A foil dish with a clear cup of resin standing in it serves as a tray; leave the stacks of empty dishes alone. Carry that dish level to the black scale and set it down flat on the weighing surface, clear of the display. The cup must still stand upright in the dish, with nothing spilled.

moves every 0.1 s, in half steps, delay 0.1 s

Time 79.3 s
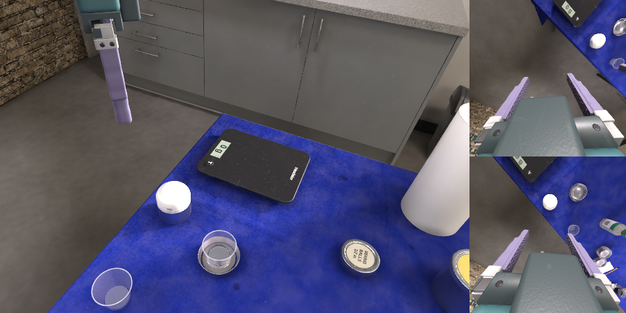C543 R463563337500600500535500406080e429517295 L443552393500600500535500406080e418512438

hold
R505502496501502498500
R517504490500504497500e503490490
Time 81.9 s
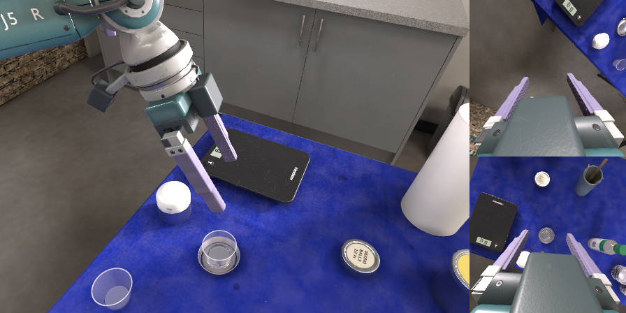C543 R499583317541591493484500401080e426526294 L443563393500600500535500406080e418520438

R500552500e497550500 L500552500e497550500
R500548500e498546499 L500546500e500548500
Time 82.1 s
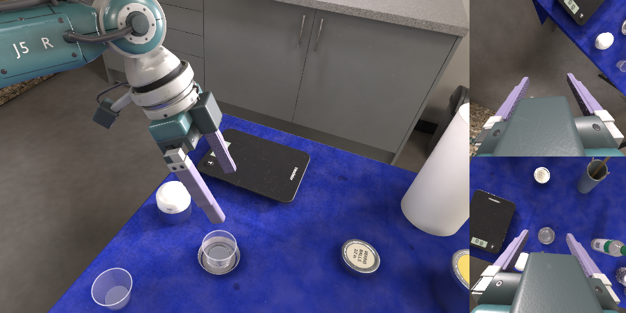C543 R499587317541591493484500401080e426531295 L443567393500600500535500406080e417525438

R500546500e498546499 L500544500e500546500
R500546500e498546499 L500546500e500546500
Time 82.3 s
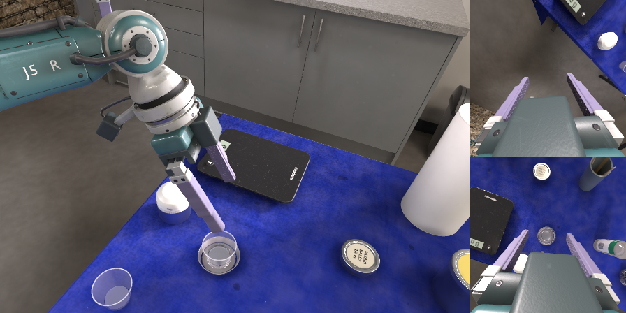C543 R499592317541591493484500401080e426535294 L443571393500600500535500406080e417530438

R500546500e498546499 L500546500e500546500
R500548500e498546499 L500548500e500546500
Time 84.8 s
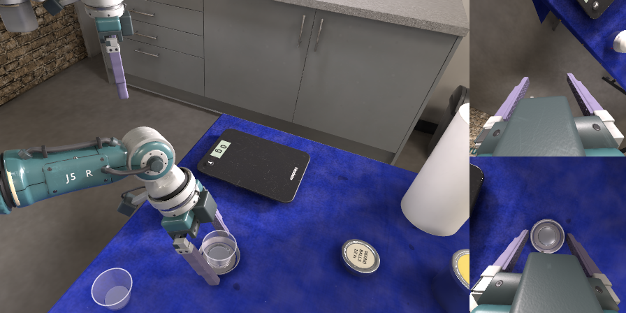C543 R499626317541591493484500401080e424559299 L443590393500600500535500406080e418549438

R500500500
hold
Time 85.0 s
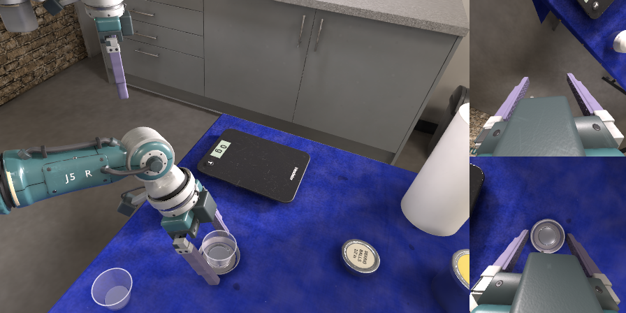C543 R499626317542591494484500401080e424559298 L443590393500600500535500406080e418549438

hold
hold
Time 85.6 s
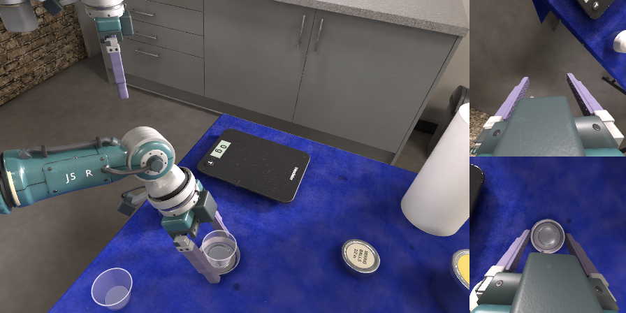C543 R498626317542591493484500401071e424559299 L443590393500600500535500406080e418550438

R500500500500500500497
R500500500
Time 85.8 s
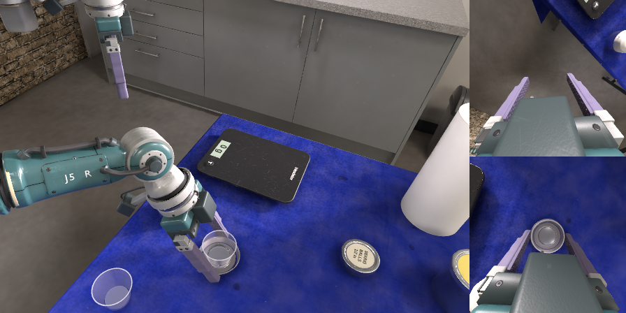C543 R498626317542591493484500401068e424559298 L443590393500600500535500406080e418550438

R500500500500500500497
hold
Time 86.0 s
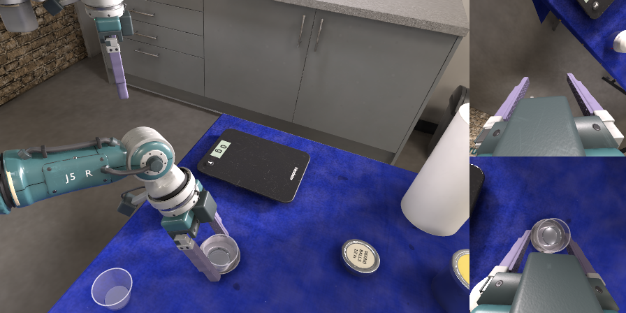C543 R498626317541591493484500401068e424559298 L443590393500600500535500406080e418550438

hold
hold
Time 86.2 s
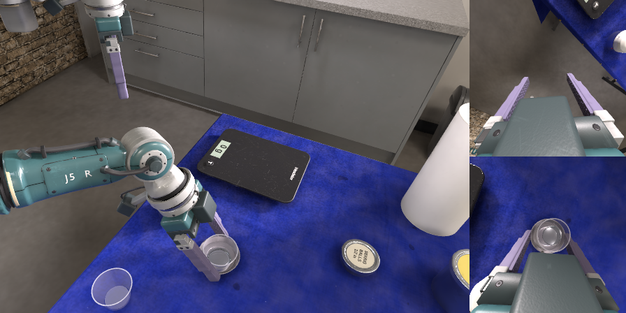C543 R498626317542591493484500401067e424559298 L443590393500600500535500406080e418550438

hold
hold
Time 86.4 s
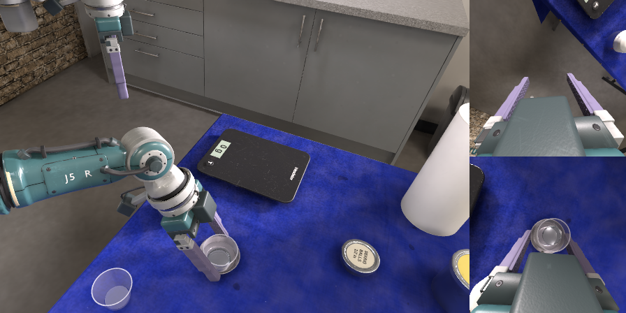C543 R498626317542591493484500401067e424559298 L443590393500600500535500406080e418550438

hold
hold
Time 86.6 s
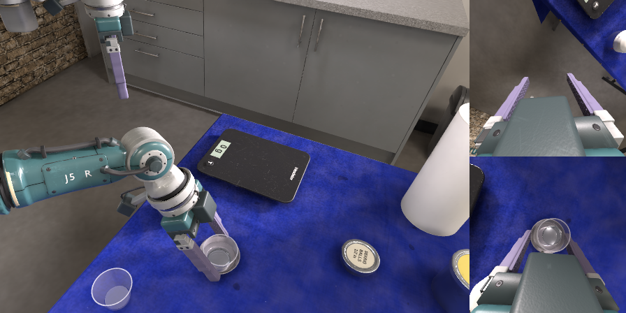C543 R498626317542591493484500401067e424559298 L443590393500600500535500406080e418550438

R500494500
R499488502
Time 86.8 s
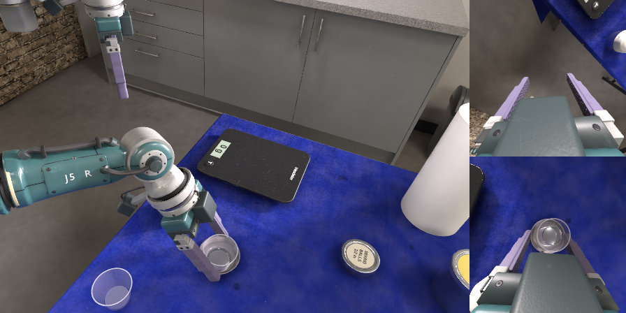C543 R498625317542591493484500401067e424559298 L443590393500600500535500406080e418550438

R499474502
R498464499
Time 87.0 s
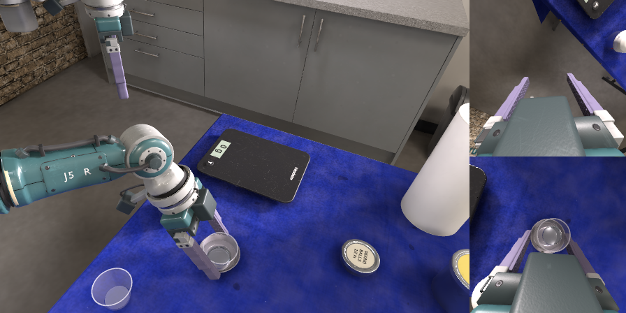C543 R498623317542591493484500401067e424559298 L443590393500600500535500406080e418550438

R501456498
R500458500
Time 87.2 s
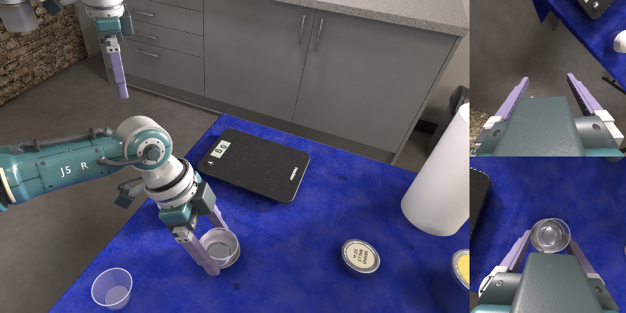C543 R498618317542591493484500401067e424557296 L443590393500600500535500406080e418550438

R502466501
R502478501
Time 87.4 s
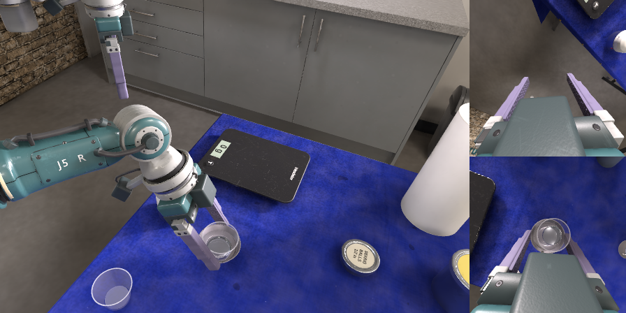C543 R498615317542591493484500401067e424556295 L443590393500600500535500406080e418550438

R502490501
hold
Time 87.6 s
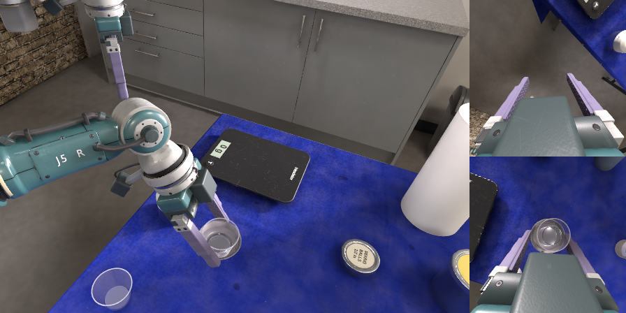C543 R498614317542591493484500401067e425556295 L443590393500600500535500406080e418550438

hold
hold
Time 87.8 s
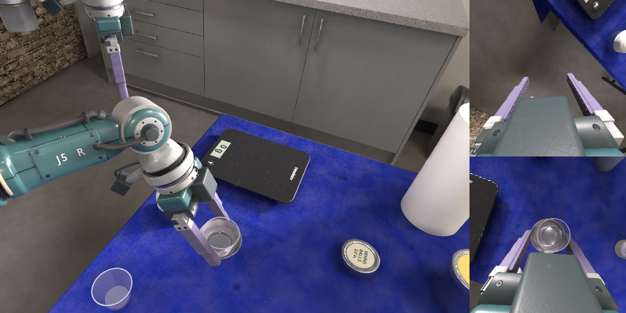C543 R498614317542591493484500401067e425556295 L443590393500600500535500406080e418550438

R503500507
R507500515500498500500
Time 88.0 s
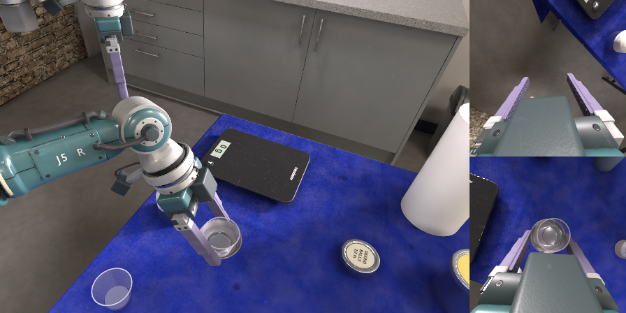C543 R499614317542591493484500401067e425556295 L443590393500600500535500406080e418550438

R514502532500496500500
R520502548500492500500
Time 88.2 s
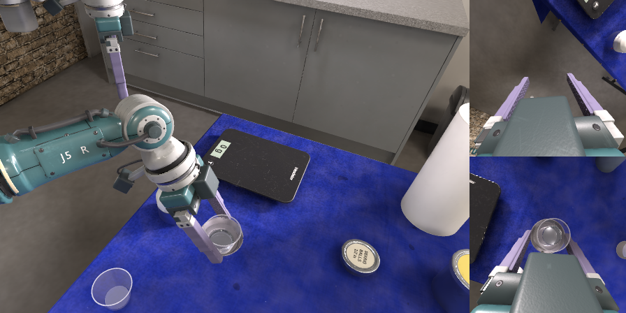C543 R500614321542591494486500401067e426557297 L443590393500600500535500406080e418550438

R527500569500488500500
R533498582500484500500
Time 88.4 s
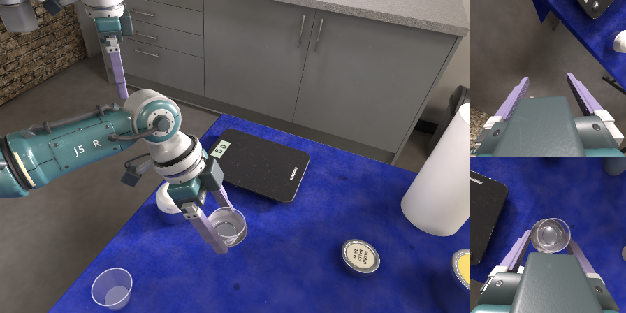C543 R503614328542591496490500400067e429558300 L443590393500600500535500406080e418550438

R538498591500480500500
R542500593500478500500
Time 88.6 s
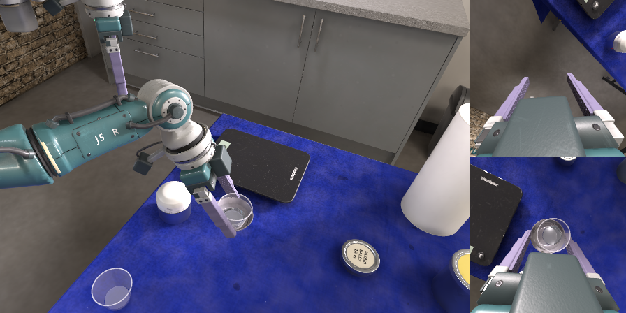C543 R505614334542591498495500400067e433560306 L443590393500600500535500406080e418550438

R540500595501476498500
R538500595501476498500
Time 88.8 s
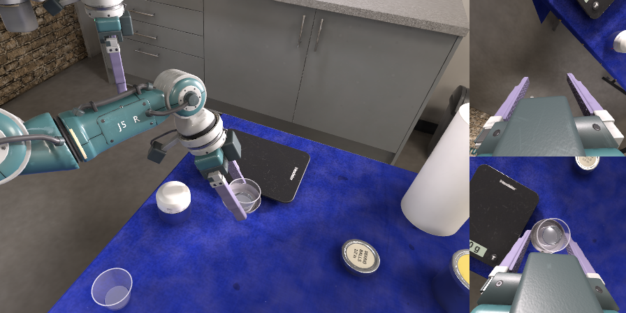C543 R510614346542591502505500400067e438560312 L443590393500600500535500406080e418550438

R533500595501478498500
R532500594500480500500
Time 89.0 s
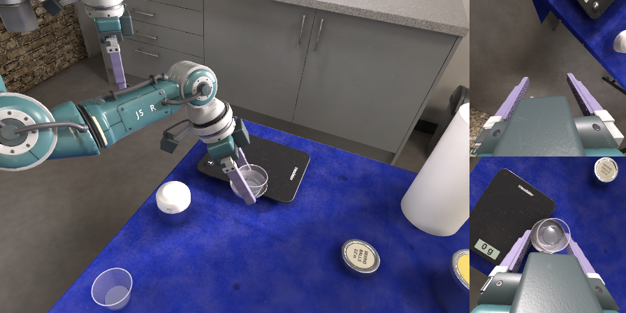C543 R513614355542591505512500401067e442560319 L443590393500600500535500406080e418550438

R531500588500484500500
R529504580500488500500
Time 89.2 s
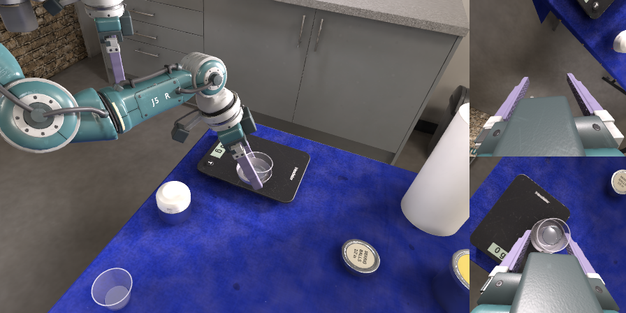C543 R516615362541591506516500401067e445558326 L443590393500600500535500406080e418550438

R525510565501492498500
R518518550
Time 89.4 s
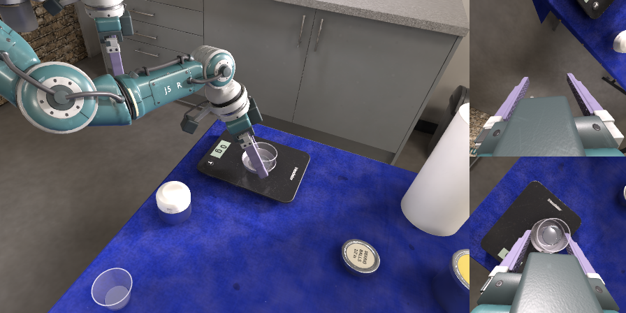C543 R518615369541591508519500402067e448556332 L443590393500600500535500406080e418549438

R512524531
R508528520500500500500
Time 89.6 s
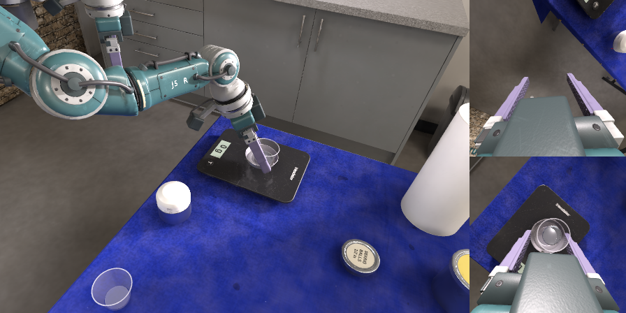C543 R520618372542591508520500402067e449555336 L443590393500600500535500406080e418549438

R503524510
R502520504
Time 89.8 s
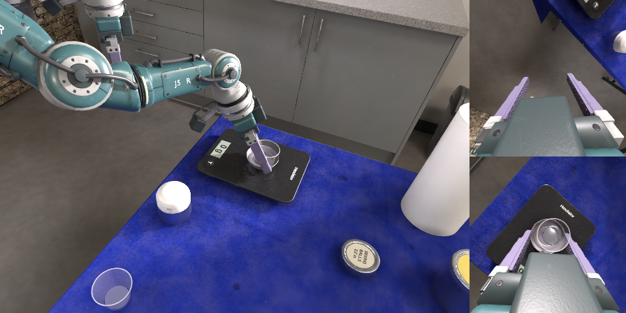C543 R520620373541591508520500402067e450554339 L443590393500600500535500406080e418549438

hold
R500504500
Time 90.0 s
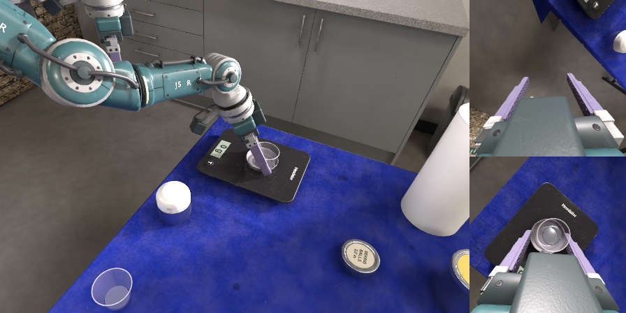C543 R520621373542591508520500402067e450554339 L443590393500600500535500406080e418549438

hold
hold
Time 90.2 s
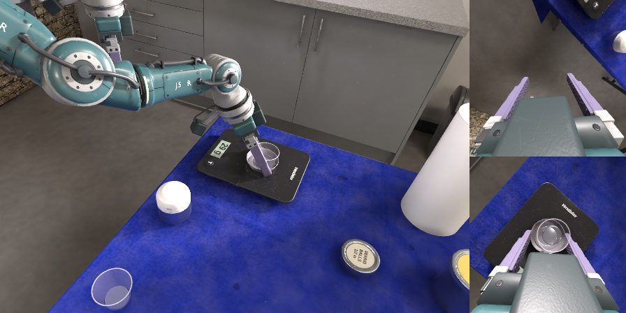C543 R520621373542591508520500402067e449554339 L443590393500600500535500406080e418550438

hold
R500502500500500500513
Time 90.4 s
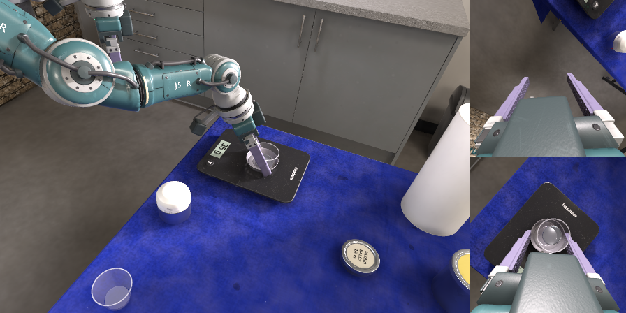C543 R520621373542591508520500402067e449554339 L443590393500600500535500406080e418550438

hold
hold
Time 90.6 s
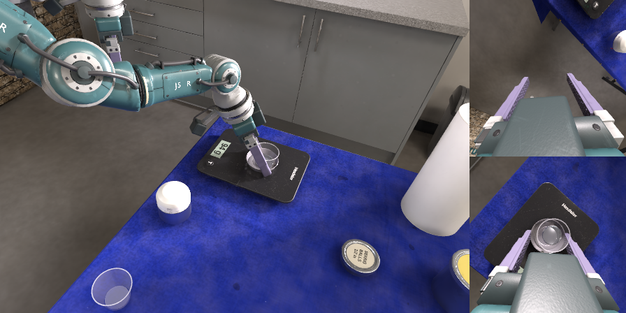C543 R520622373542590508520500402067e449554339 L443590393500600500535500406080e418550438

hold
hold
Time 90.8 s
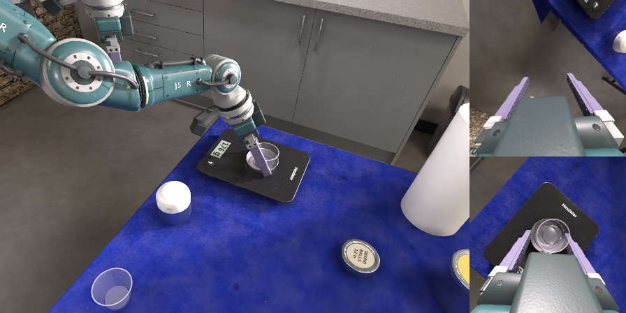C543 R520622373542590508520500402077e449554339 L443590393500600500535500406080e418550438

hold
R500494500
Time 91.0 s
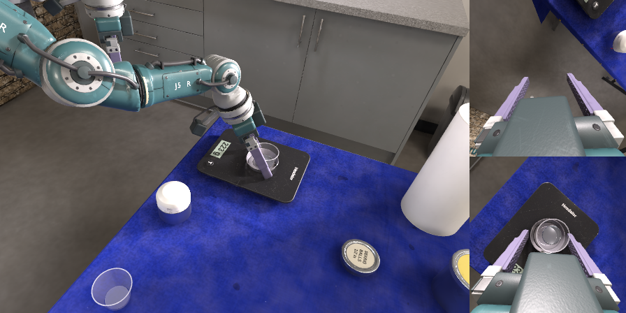C543 R520622373542591508520500402080e449554339 L443590393500600500535500406080e418550438

R500482500
R500462500
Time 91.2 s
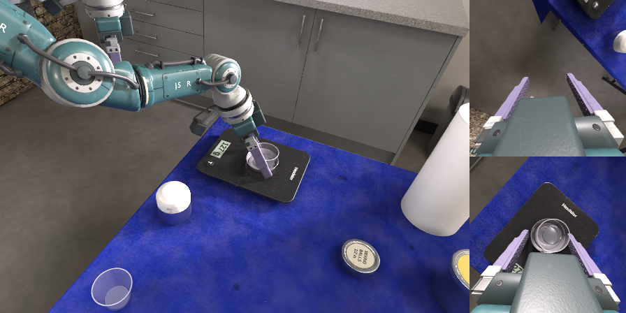C543 R520620373542591508520500402080e449555339 L443590393500600500535500406080e418550438

R496442499
R491428499
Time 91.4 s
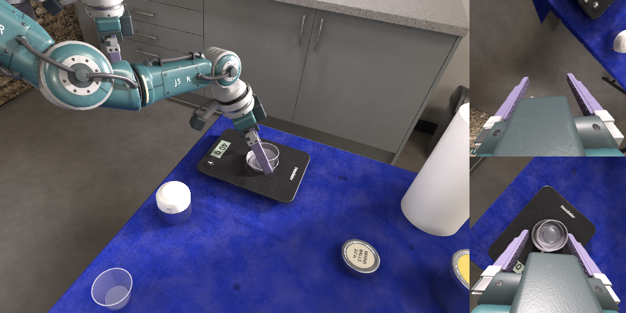C543 R519613373542590508520500402080e449555337 L443590393500600500535500406080e418550438

R481424499
R475424497
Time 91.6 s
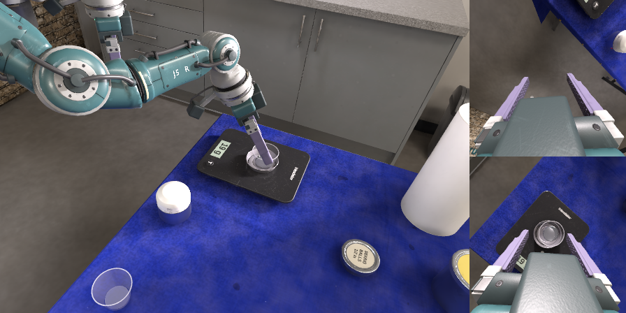C543 R518606373542590508520500402080e449555334 L443590393500600500535500406080e418550438

R467428494
R469440492
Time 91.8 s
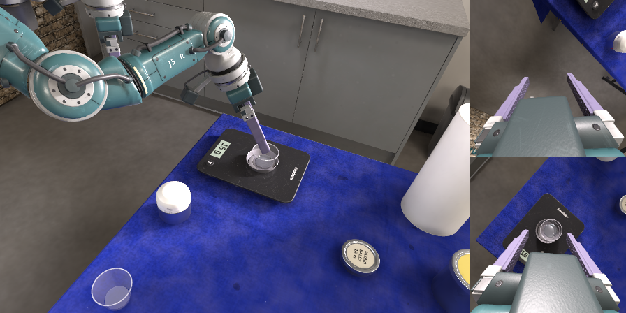C543 R514599372542590508520500402080e449556332 L443590393500600500535500406080e418550438

R475456494e501498481
R482472497
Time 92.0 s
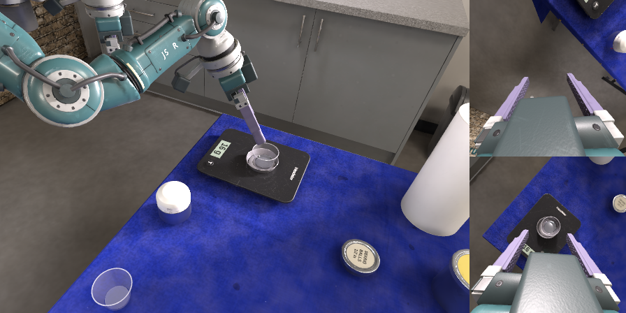C543 R512596372542590508520500402080e449556330 L443590393500600500535500406080e418550438

hold
hold
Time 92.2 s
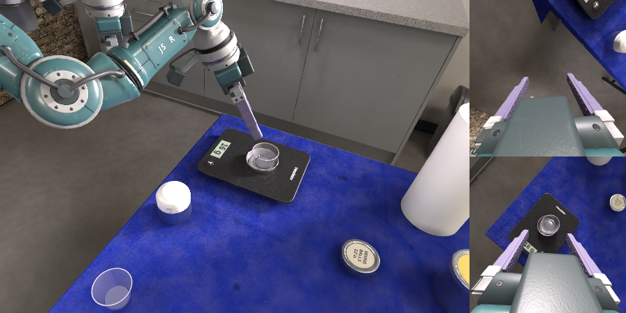C543 R511594372542590508520500402080e449555329 L443590393500600500535500406080e418550438

hold
hold
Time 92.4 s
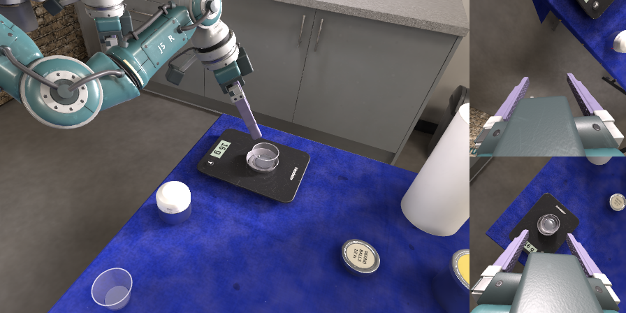C543 R511594372542590508520500402080e449555329 L443590393500600500535500406080e418550438

hold
hold
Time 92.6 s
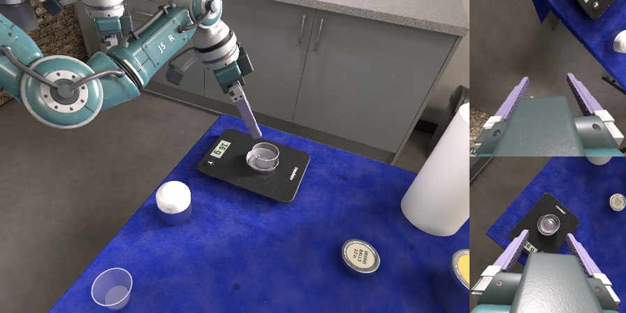C543 R511594372542591508520500402080e449555329 L443590393500600500535500406080e418550438

hold
hold
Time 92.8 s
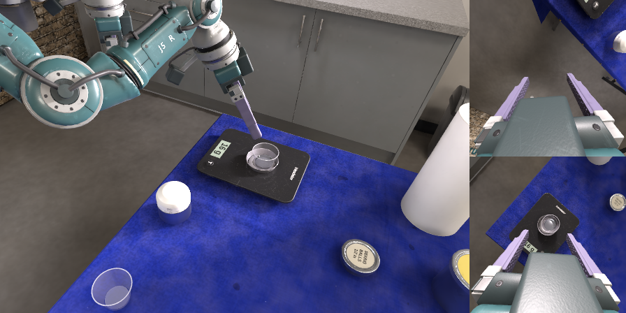C543 R511594372542591508520500402080e449555329 L443590393500600500535500406080e418550438

hold
hold
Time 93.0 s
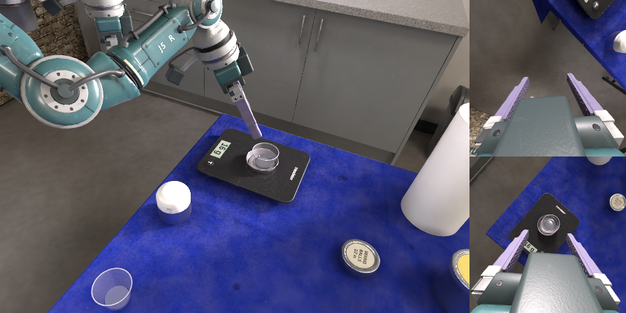C543 R511594372542591508520500402080e449555329 L443590393500600500535500406080e418550438

hold
hold
